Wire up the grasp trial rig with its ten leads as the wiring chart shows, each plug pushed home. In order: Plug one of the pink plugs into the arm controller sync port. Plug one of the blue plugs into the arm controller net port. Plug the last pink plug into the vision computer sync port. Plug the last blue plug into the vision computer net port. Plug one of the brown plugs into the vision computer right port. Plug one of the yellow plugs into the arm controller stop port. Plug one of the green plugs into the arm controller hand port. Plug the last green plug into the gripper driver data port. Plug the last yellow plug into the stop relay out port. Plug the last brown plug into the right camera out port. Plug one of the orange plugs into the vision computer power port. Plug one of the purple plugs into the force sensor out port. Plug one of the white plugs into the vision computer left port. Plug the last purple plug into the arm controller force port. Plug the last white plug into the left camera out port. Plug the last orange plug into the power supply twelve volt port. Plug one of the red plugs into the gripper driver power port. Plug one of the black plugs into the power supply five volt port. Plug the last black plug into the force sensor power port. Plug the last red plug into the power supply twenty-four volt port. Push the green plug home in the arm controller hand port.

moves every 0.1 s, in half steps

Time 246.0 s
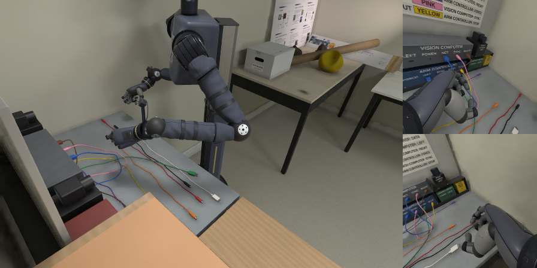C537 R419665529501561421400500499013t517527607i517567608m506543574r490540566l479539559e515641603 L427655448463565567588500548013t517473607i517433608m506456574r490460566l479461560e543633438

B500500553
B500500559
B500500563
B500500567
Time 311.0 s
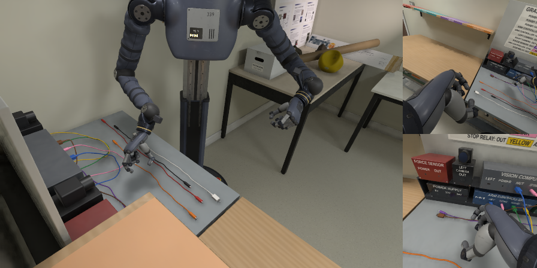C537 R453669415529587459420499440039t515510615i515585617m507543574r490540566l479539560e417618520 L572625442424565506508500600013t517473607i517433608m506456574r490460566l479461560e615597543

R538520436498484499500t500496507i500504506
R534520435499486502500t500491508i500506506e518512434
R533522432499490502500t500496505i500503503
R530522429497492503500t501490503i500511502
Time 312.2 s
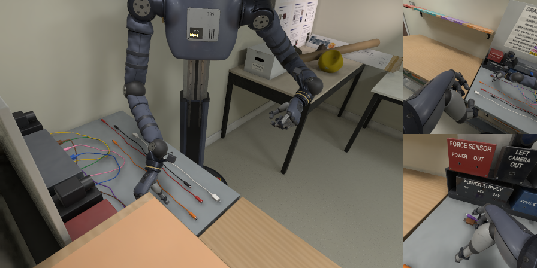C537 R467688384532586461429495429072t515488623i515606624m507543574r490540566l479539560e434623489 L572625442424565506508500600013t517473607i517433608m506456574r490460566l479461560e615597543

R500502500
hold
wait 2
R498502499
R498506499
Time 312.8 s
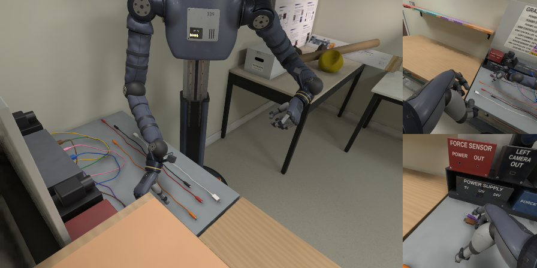C537 R467688384532586461430495429072t515488623i515606624m507543574r490540566l479539560e435623489 L572625442424565506508500600013t517473607i517433608m506456574r490460566l479461560e615597542

R498508501
R498510501
R500512500
R501510498
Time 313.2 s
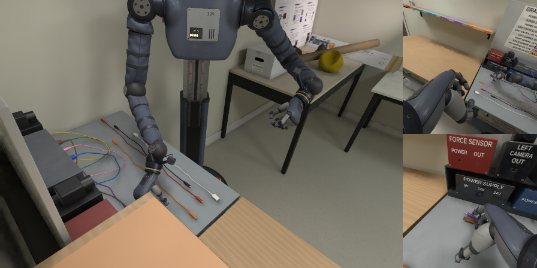C537 R467690384532586461430495429072t515488623i515606624m507543574r490540566l479539560e435623488 L572625442424565506508500600013t517473607i517433608m506456574r490460566l479461560e615597542

R500510500
R500510500
R501508498
R499506498
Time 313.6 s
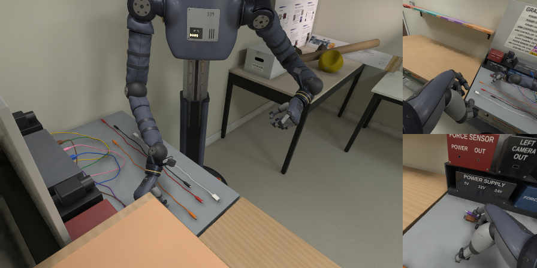C537 R467692384532586461430495429072t515488623i515606624m507543574r490540566l479539560e437623488 L572625442424565506508500600013t517473607i517433608m506456574r490460566l479461560e615597542

R498504499
R499504502
R499504502
R499504502
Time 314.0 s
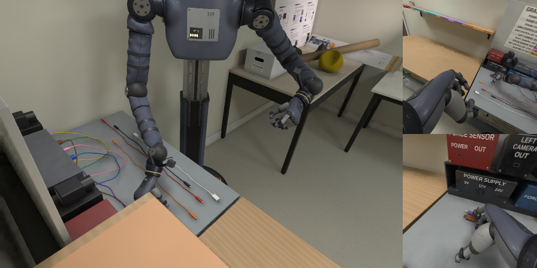C537 R467693384532586461429495429072t515488623i515606624m507543574r490540566l479539560e437623488 L572625442424565506508500600013t517473607i517433608m506456574r490460566l479461560e615597542

R498504499
R498504499
R500504500
hold
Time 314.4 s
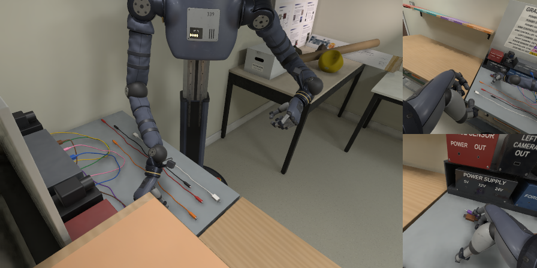C537 R467694384532586461429495429072t515488623i515606623m507543574r490540566l479539560e437623487 L572625442424565506508500600013t517473607i517433608m506456574r490460566l479461560e615597542

R502504501i500499500
hold
R500500500
Ri500498501
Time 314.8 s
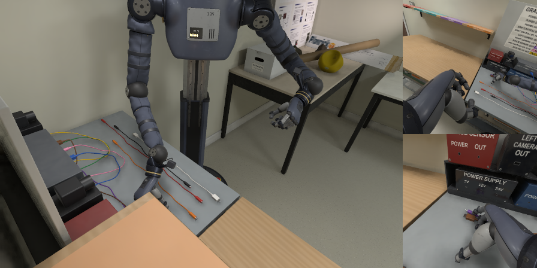C537 R467694384532586461429494429072t515488623i515607623m507543574r490540566l479539560e438623487 L572625442424565506508501600013t517473607i517433608m506456574r490460566l479461560e615597542

Ri500498501
hold
hold
Ri500498501
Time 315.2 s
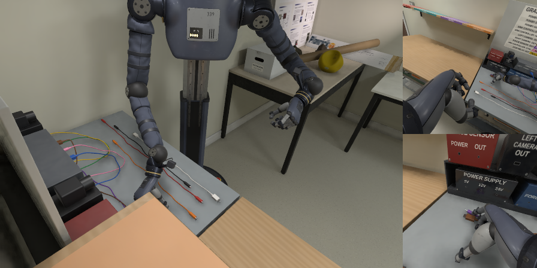C537 R467694384532586461429494429072t515488623i515606624m507543574r490540566l479539560e437623487 L572625442424565506508500600013t517473607i517433608m506456574r490460566l479461560e615597542

hold
hold
R500502500500498500500
hold
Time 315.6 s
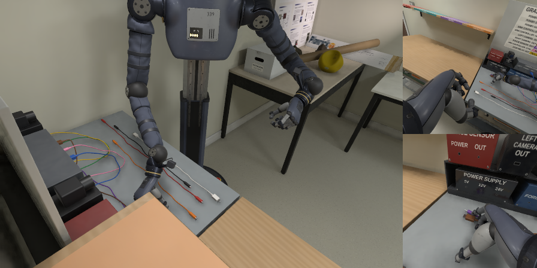C537 R467694384532586461430494429071t515488623i516605624m507543574r490540566l479539560e437623487 L572625442424565506508500600013t517473607i517433608m506456574r490460566l479461560e615597542

R501500502
R505500505
R507502506i499500500
R508502508
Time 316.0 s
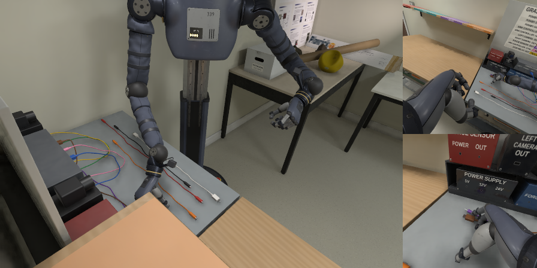C537 R468694385532586461430494429071t515488623i516604624m507543574r490540566l479539560e437623488 L572625442424565506508500600013t517473607i517433608m506456574r490460566l479461560e615597542

R509500511502500499500i499501499
R511500511
R513502512
R513502512500500500500
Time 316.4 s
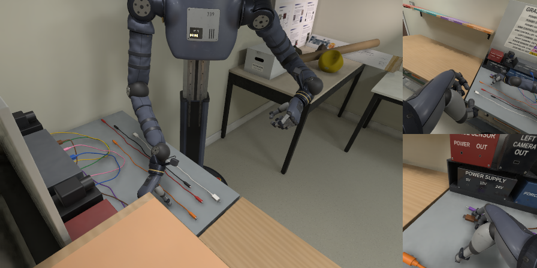C537 R470694387533587462430495429071t515488623i515603624m507543574r490540566l479539560e438624490 L572625442424565506508500600013t517473607i517433608m506456574r490460566l479461560e615597542

R513502512i499503499
R513502512
R511500511
R508500508i500501500
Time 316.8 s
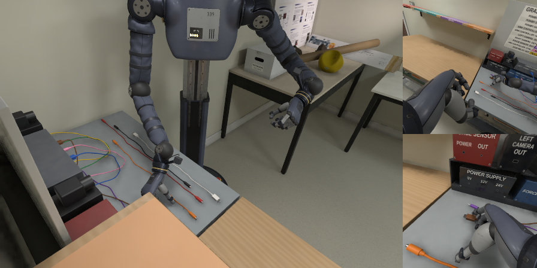C537 R473694390532587462430495429072t515488623i515607623m507543574r490540566l479539560e440624492 L572625442424565506508500600013t517473607i517433608m506456574r490460566l479461560e615597542

R505502505
R503502503
hold
Ri501500500
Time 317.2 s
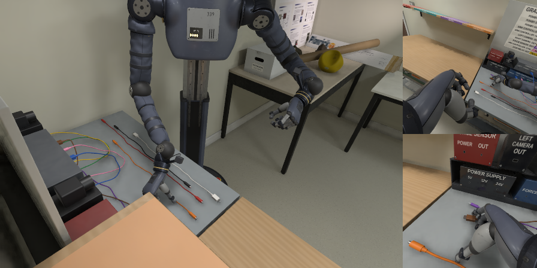C537 R474695391532587462430495429072t515488623i515606624m507543574r490540566l479539560e440624493 L572625442424565506508500600013t517473607i517433608m506456574r490460566l479461560e615597542

Ri501500500
Ri500501500
hold
hold
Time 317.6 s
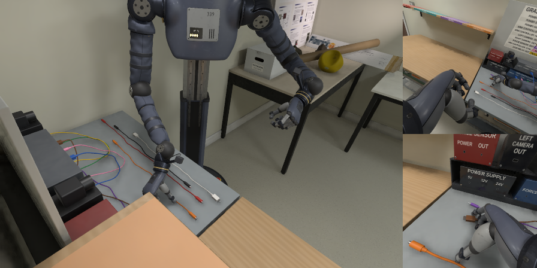C537 R474695391533587462430495429072t515487623i515605624m507543574r490540566l479539560e440624493 L572625442424565506508500600013t517473607i517433608m506456574r490460566l479461560e615597542

hold
R500496500
R498492499i500499500
R497488497
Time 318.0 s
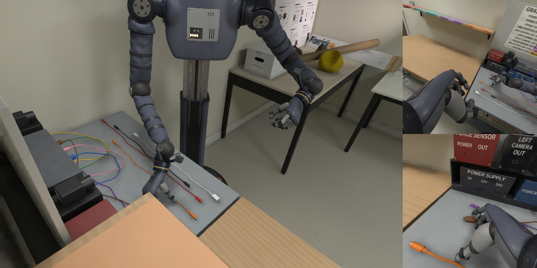C537 R473694390533587462430495429072t515487623i515605624m507543574r490540566l479539560e440624493 L572625442424565506508500600013t517473607i517433608m506456574r490460566l479461560e615597542

R495484495500498500500t500504501i500492502
R490488491501494498500t500505502
R485494486502490499500t500508501i500490501
R484500481502488499500t500513500i500488496
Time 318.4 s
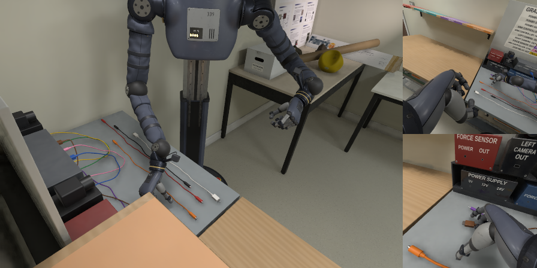C537 R471691388535587465434496425061t515493624i515595625m507543574r490540566l479539560e436624491 L572625442424565506508500600013t517473607i517433608m506456574r490460566l479461560e615597542

R484504481502486499500i500488492
R486506484503484497500t500507499i500487483
R486508484503486497500t500503497i501489486
R485506486502488499500t500507492i501490491
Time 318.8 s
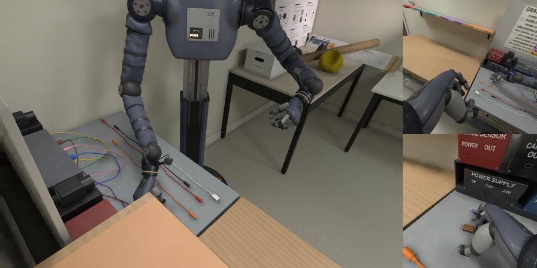C537 R468693384540587470442499418040t515505623i516577609m507543574r490540566l479539560e431622486 L572625442424565506508500600013t517473607i517433608m506456574r490460566l479461560e615597542

R491504489501490498500t501512483i502490498
R490502491501492498500i501495500
R496502493t501509490i501495500
R497500495500498500500t501509497
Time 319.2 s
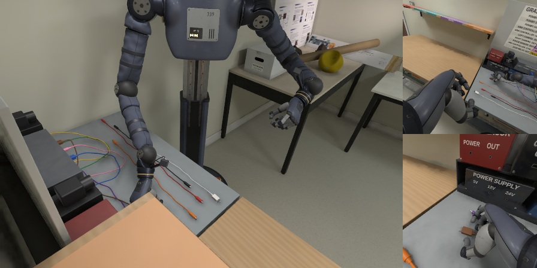C537 R467694383542586473446500416023t516518607i517569608m507543574r490540566l479539560e428620483 L572625442424565506508500600013t517473607i517433608m506456574r490460566l479461560e615597543

Rt500503500i500498499
Rt499501499i500496499m500500499r500500499l500500499
Rt500502499i499500500m499500500r500500501l500501500
Rt501505499l500500501
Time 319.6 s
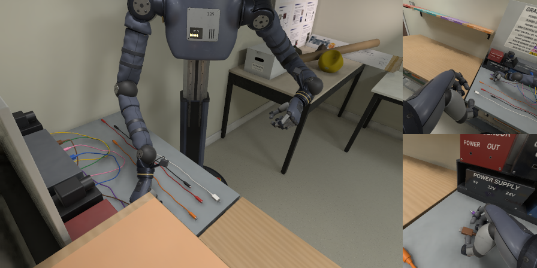C537 R467694383542586473446500416018t516522607i517567607m506543574r490540566l479539559e427620483 L572625442424565506508500600013t517473607i517433608m506456574r490460566l479461560e615597543

Rt501501499i500501500r500500501l500500501
Rt500502499i500497499m500500499r500500499l500500499
Rt500501500i500499500m501500500r500500499l500500499
Rt500503500i500497499m500500499r500500498
R498504501t500501501i500502501m500500501r500500501l500500501
R498508501500498500500r500500501
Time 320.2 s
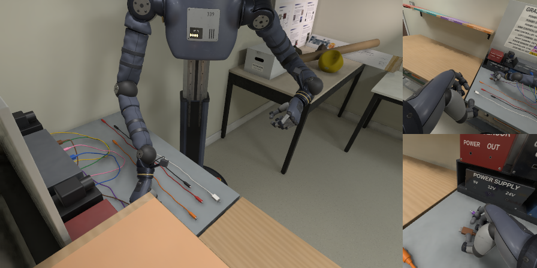C537 R467694383542586473446500416013t517526606i517566607m506543573r490540565l478539559e428620483 L572625442424565506508500600013t517473607i517433608m506456574r490460566l479461560e615597542

R498510499
R499508498
R500510500501500498500
R500512500501498498500
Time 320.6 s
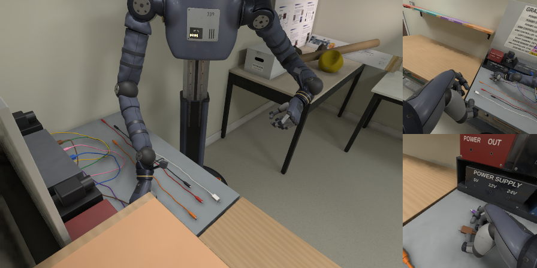C537 R467696383543586473447500415015t517526607i517568608m506543574r490540566l478539560e428620482 L572625442424565506508500600013t517473607i517433608m506456574r490460566l479461560e615597542

R498510499
R500508500
R500508500
hold
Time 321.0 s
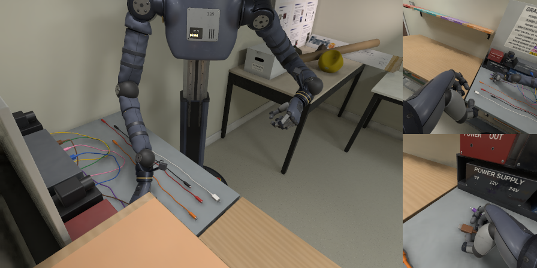C537 R466698383544586474448501415015t517526607i517568608m506543574r490540566l478539560e429620481 L572625442424565506508500600013t517473607i517433608m506456574r490460566l479461560e615597542

R500502500
R499502502
R499504502
hold
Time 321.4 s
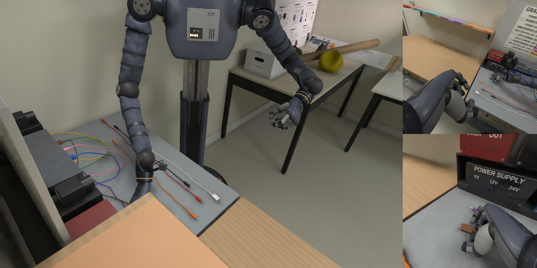C537 R466699383544586474448500415015t517526607i517568608m506543574r490540566l478539560e430620482 L572625442424565506508500600013t517473607i517433608m506456574r490460566l479461560e615597542

R500504500
R500504500
R500504500
hold
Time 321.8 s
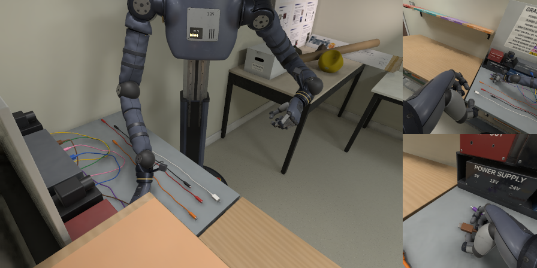C537 R466699383544586474448500415014t517526607i517568608m506543574r490540566l478539560e430620481 L572625442424565506508501600013t517473607i517433608m506456574r490460566l479461560e615597542

R500500500
hold
hold
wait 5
R500502500t500504500i500495500
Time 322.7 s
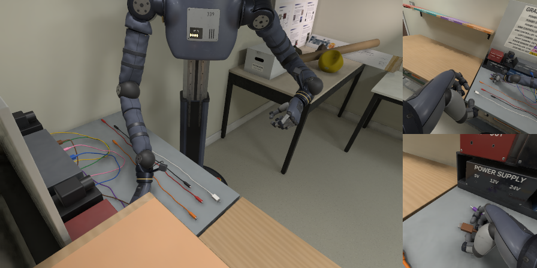C537 R466699383544586474448500415014t517526607i517568608m506543574r490540566l478539560e430620481 L572625442424565506508500600013t517473607i517433608m506456574r490460566l479461560e615597542

Rt500505500
Ri500495500
Ri501495500
Ri501495500
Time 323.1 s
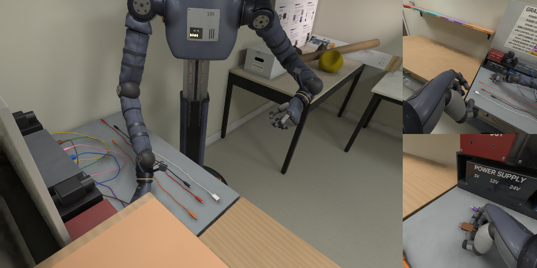C537 R466699383543586474448500415007t517531607i518562608m506543574r490540566l478539560e430620481 L572625442424565506508500600013t517473607i517433608m506456574r490460566l479461560e615597542

Rt500502500i501495500
Rt500500499i500498499
R500504500t500504498i500495497m500501498r500500498l501500498
Rt501507497i501492496m500500497r500500497
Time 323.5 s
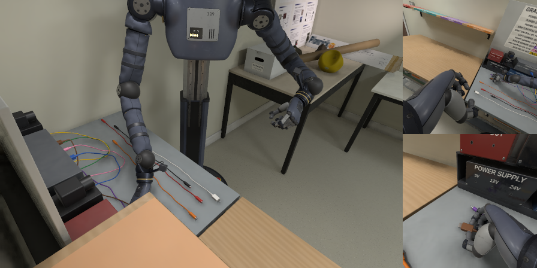C537 R466699382544586474448500415006t518531606i518560608m506544573r490540565l479539559e430620481 L572625442424565506508500600013t517473607i517433608m506456574r490460566l479461560e615597542

Rm500500497l501500497
Rm500500497r500500497l501500497
R500500500m500500497r500500497
R500494500m500500497r500500497l500500498
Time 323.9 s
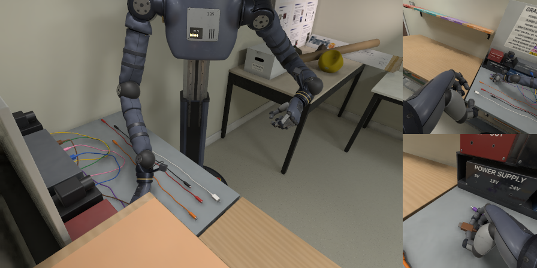C537 R466699383543586474448500415005t518532606i518560608m506543569r490540562l479539556e430620481 L572625442424565506508500600013t517473607i517433608m506456574r490460566l479461560e615597542

R499488502i501493497m500500497r500500497l500500498
R501480504t500503498i501495497m500500497l500500498
R504474509t500502499i501496498m500500497r500501498l500501498
R509470519500498500500m500501498
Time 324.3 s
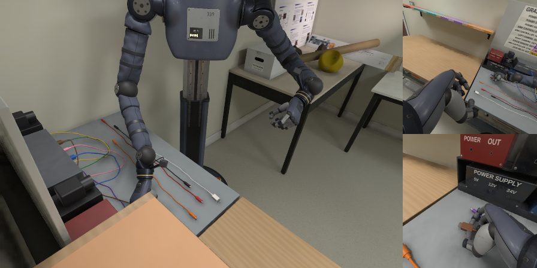C537 R467695384543586474448500415005t518532607i518561608m506544565r490540559l479540553e428620483 L572625442424565506508500600013t517473607i517433608m506456574r490460566l479461560e615597542

R517470529
R521476537500496500500m500501501r499501500l500501500
R519480538500496500500
R518482540500496500500
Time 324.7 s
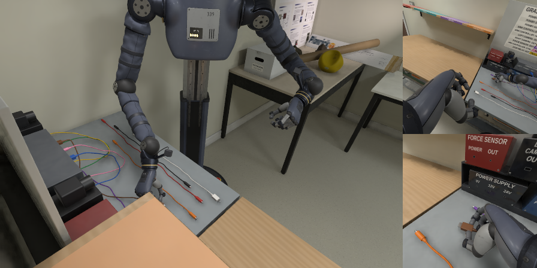C537 R471689392544586475450500413006t518532607i518561608m506545566r490541559l479541553e424621490 L572625442424565506508500600013t517473607i517433608m506456574r490460566l479461560e615597542

R520484541
R520486541500496500500e488500528
R520486541
R519486543500496500500
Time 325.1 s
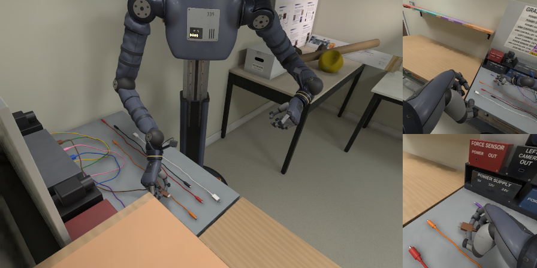C537 R475686401544587476452500412006t518532607i518561608m506545566r490541559l478541553e422621497 L572625442424565506508500600013t517473607i517433608m506456574r490460566l479461560e615597542

R521488543
R517488544
R515488544500498500500
R513490543e492498531
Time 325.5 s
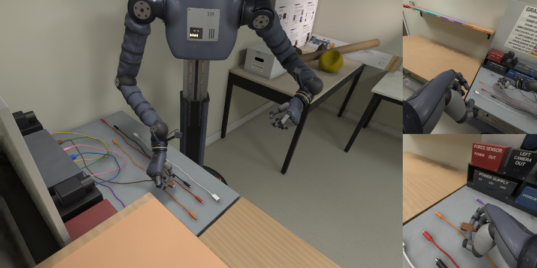C537 R479683411544587477454500411006t518532607i518561608m506545566r490541559l478541553e422621505 L572625442424565506508500600013t517473607i517433608m506456574r490460566l479461560e615597542

R511492544
R510492546
R510492548
R508494548500502500500
